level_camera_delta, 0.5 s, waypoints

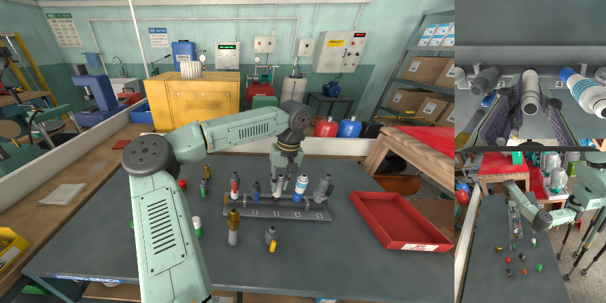R 177 399 415, 0 100 0, 100 0 -6, 23. Base. Camera 515, 0 54 84, 100 0 0

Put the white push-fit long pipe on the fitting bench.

R500486503500500500489
